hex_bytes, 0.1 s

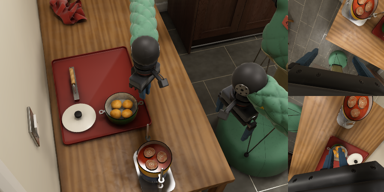R 2 914 681, -1 100 -1, -58 -1 -82, 16. L 269 865 532, 0 100 0, -52 0 86, 110. Camera 1153, 0 81 59, 100 0 0

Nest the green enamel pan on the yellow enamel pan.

7357BE81D8097FB723DBD8007FF800800800800000
